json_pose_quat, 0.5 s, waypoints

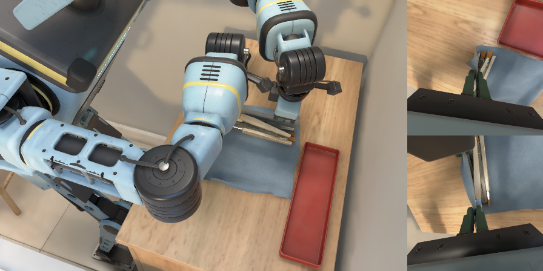R 436 64 78, 9 25 -96, -1 -97 -25, 7. L 553 58 76, -6 25 -97, -1 -97 -25, 7. Base. Camera 538 -565 771, -17 58 -79, 96 27 -1
{"right": {"position": [0.436, 0.064, 0.078], "rotation": [0.125, -0.991, 0.009, -0.047], "gripper": 0.007}, "left": {"position": [0.553, 0.058, 0.076], "rotation": [0.125, -0.992, 0.001, 0.033], "gripper": 0.007}, "base": [0.000, 0.000, 0.000]}

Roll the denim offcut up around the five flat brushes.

{"right": {"position": [0.436, 0.049, 0.070], "rotation": [0.157, -0.986, 0.015, -0.048], "gripper": 0.008}, "left": {"position": [0.553, 0.043, 0.069], "rotation": [0.155, -0.987, 0.000, 0.034], "gripper": 0.008}}
